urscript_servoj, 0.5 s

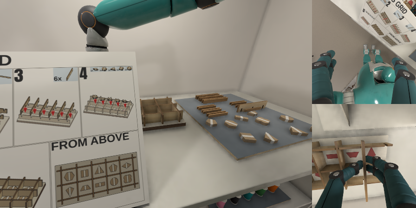R joints 95 57 -88 86 96 -69 -8, 549 -189 101, 5 7 -100, 55 83 9, 0, tips 0 -8 145, 12 8 146, -12 9 146. L joints 119 65 -52 107 -54 115 -8, 338 154 454, 0 0 -100, 0 -100 0, 126, tips 0 75 145, 12 -74 147, -12 -74 147. Torso joints 463. Base. Head -46 25. Camera 171 -66 264, 63 -65 -42, -72 -70 0
servoj([1.6651, 0.9881, -1.5318, 1.4988, 1.6780, -1.2116, -0.1369]) # right
rq_move(255) # right
set_thumb([0.000, -0.008, 0.145]) # right
set_index([0.012, 0.008, 0.146]) # right
set_middle([-0.012, 0.009, 0.146]) # right
servoj([2.0856, 1.1368, -0.9057, 1.8698, -0.9338, 2.0156, -0.1397]) # left
rq_move(0) # left
set_thumb([0.000, 0.075, 0.145]) # left
set_index([0.012, -0.074, 0.147]) # left
set_middle([-0.012, -0.074, 0.147]) # left
set_torso([0.463])
set_base([0.000, 0.000, 0.0000])
set_head([-0.7985, 0.4376])

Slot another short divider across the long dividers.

servoj([1.6479, 0.9740, -1.5308, 1.4693, 1.6858, -1.2099, -0.1444]) # right
set_thumb([0.000, 0.014, 0.132]) # right
set_index([0.012, -0.010, 0.137]) # right
set_middle([-0.012, -0.009, 0.137]) # right
set_head([-0.7974, 0.4371])
